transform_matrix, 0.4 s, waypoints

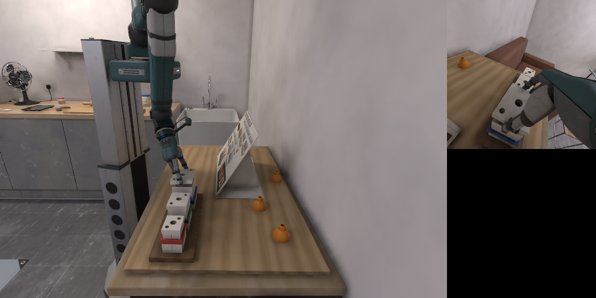R 327 -275 152, 39 8 -92, 20 -98 0, 58, tips 16 -3 125, 15 95 125, 6 45 63. Base. Camera 626 -952 528, -21 91 -36, 97 24 2
matrix: 0.899 0.204 0.386 0.327 0.188 -0.979 0.080 -0.275 0.395 0.001 -0.919 0.152; gripper: 0.058; thumb: 0.016 -0.003 0.125; index: 0.015 0.095 0.125; middle: 0.006 0.045 0.063
base: 0.000 0.000 0.000

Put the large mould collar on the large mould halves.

matrix: 0.893 0.205 0.401 0.327 0.194 -0.979 0.069 -0.272 0.406 0.016 -0.914 0.146; gripper: 0.042; thumb: 0.017 0.010 0.126; index: 0.015 0.082 0.126
